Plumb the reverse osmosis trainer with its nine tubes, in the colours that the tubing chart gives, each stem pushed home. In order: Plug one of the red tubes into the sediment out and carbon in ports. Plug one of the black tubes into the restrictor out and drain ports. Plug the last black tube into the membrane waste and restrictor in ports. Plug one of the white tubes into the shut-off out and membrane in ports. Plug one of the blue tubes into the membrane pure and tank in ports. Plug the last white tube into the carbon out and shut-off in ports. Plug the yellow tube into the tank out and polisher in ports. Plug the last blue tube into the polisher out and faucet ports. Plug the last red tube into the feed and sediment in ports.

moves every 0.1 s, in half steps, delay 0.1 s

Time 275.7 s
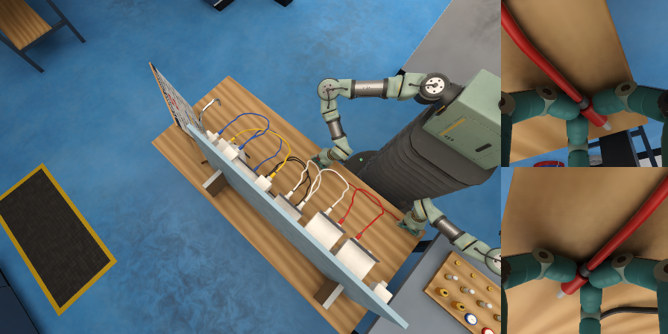C571 R580827371474595514434493425009t500485631i509508629m496509629e578733420 L683826281518595476566507575009t500516632i509492630m496491630e707737245

R501486501 L503486500t500489495i491507494
R500474500 L503474500
R500460500t500510495i491492494m504491495 L503462500
R500450500i492493494m503491495 L504452499t500489494i491508493m505510493
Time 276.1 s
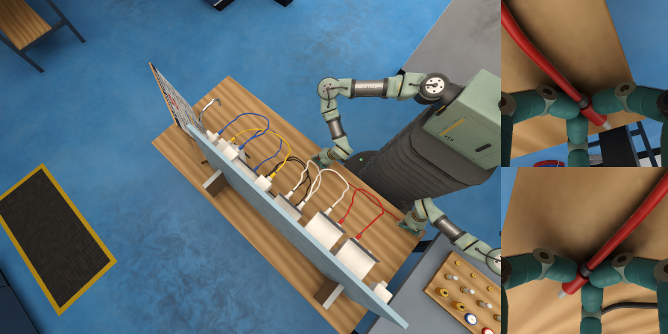C571 R579824371474595514434493425009t500485631i509508630m496509629e578731420 L683824281518595476566507575009t500515632i509492631m496491630e707734244

R500442503t500511494i491492493m504490494 L504442499
R500446503t500513493i489491491m506489492 L506448497t500488493i490508491m506511492
Rt500514492i487490490m508488491 L504464499t500487492i488509490m508511491
Ri487490489m509488490 Lt500486491i487510488m509512489
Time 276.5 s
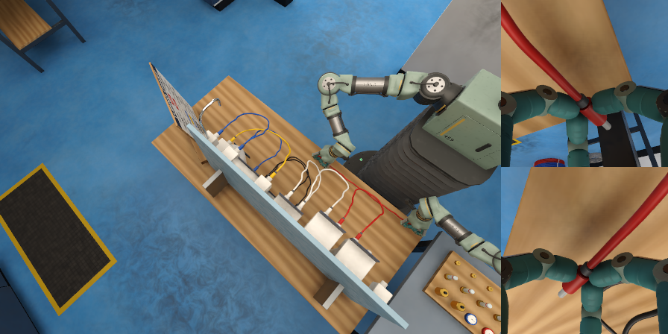C571 R579816371474595514435493425008t500485632i509508630m496509630e578727423 L683816281517595476566507575009t500515632i509492631m496491630e706728243

Ri486490489 Lt500485491i486511488m510513488
Rt500515491
hold
hold
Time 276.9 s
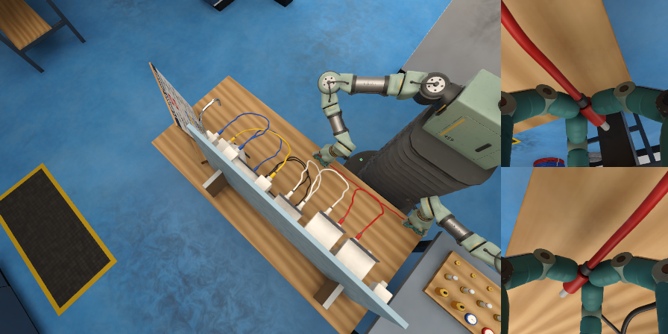C571 R579815371474595514434493425008t500486632i509508631m497509630e578727423 L683815281518595476566507575009t500515632i510492631m497491630e706727243

hold
hold
R504466499500490500500 L497480494501510501500e511494494
R508432494500480500500 L491460489501520504500
R510394490499470499500 L483438483503530506500
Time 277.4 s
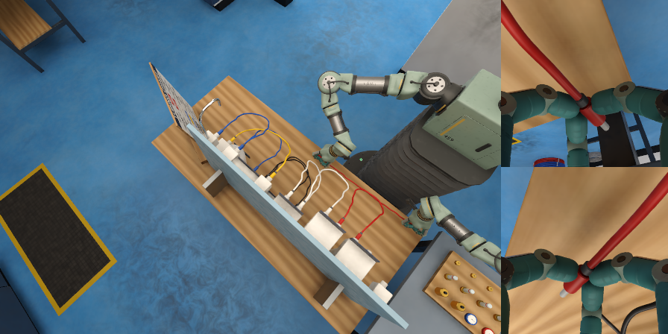C571 R579814371474595514436493423008t500486632i509508631m497510630e577725424 L682814281517595475567507574009t500515632i510492631m497491631e707726242

R511372489500466497500i486489488m509487489 L478424479503536506500
R511360486501462493500 L473416479503540506500t500489493i489508491m506511492
R510356481503462491500 L471414478502542507500t500489494i490508492m505511493
R511354477504460490500 L471414478503542508500
